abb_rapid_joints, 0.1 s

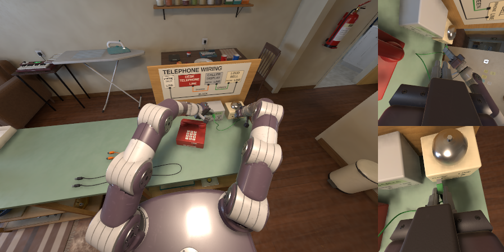R joints 31 57 11 64 47 24 -71, 634 -459 101, 57 0 -82, 1 -100 0, 14. L joints -29 51 7 72 -87 -30 141, 582 -231 213, 35 -77 -54, 0 -57 82, 7. Torso joints 703. Base. Camera 20 -13 775, 64 -9 -77, -14 -99 0
T_ROB_R: MoveAbsJ [31.2,57.0,10.9,63.9,46.7,24.3,-70.7], vmax, fine, tool0;
T_ROB_R: g_MoveTo 13.8;
T_ROB_L: MoveAbsJ [-29.1,50.5,7.3,72.1,-87.2,-30.2,141.4], vmax, fine, tool0;
T_ROB_L: g_MoveTo 6.8;
Set_torso [702.8];
Set_base [0.0,0.0,0.0];

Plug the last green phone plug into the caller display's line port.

T_ROB_R: MoveAbsJ [31.2,56.9,10.9,63.9,46.7,24.3,-70.8], vmax, fine, tool0;
T_ROB_R: g_MoveTo 0.0;
T_ROB_L: g_MoveTo 0.2;
